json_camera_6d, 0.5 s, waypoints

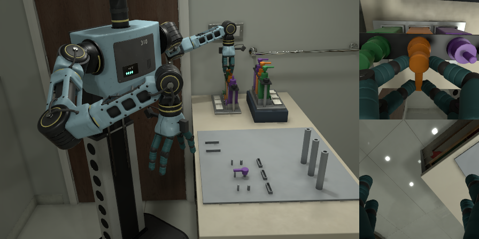R -18 102 895, 4 90 43, 63 -36 69, 112, tips 19 -66 131, 19 66 131, -19 66 131, -19 -66 131. L 259 -267 1756, 5 90 43, -1 43 -90, 19, tips 18 17 130, 19 -18 130, -19 -10 130, -19 9 130. Base. Camera 720, -4 -90 -43
{"right": {"position": [-0.018, 0.102, 0.895], "rotation": [-0.779, -0.237, 0.580, 0.625, -0.355, 0.695], "gripper": 0.112, "thumb": [0.019, -0.066, 0.131], "index": [0.019, 0.066, 0.131], "middle": [-0.019, 0.066, 0.131], "ring": [-0.019, -0.066, 0.131]}, "left": {"position": [0.259, -0.267, 1.756], "rotation": [0.999, -0.039, -0.025, -0.006, 0.428, -0.904], "gripper": 0.019, "thumb": [0.018, 0.017, 0.130], "index": [0.019, -0.018, 0.130], "middle": [-0.019, -0.010, 0.130], "ring": [-0.019, 0.009, 0.130]}, "base": [0.000, 0.000, 0.000]}

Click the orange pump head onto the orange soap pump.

{"right": {"position": [-0.018, 0.103, 0.895], "rotation": [-0.779, -0.237, 0.580, 0.625, -0.357, 0.694], "gripper": 0.112, "thumb": [0.019, -0.066, 0.131], "index": [0.019, 0.066, 0.131], "middle": [-0.019, 0.066, 0.131], "ring": [-0.019, -0.066, 0.131]}, "left": {"position": [0.260, -0.268, 1.755], "rotation": [0.999, -0.037, -0.026, -0.007, 0.428, -0.904], "gripper": 0.005, "thumb": [0.018, 0.001, 0.124], "index": [0.020, 0.010, 0.116], "middle": [-0.018, 0.017, 0.113], "ring": [-0.018, -0.018, 0.112]}, "base": [0.000, 0.000, 0.000]}
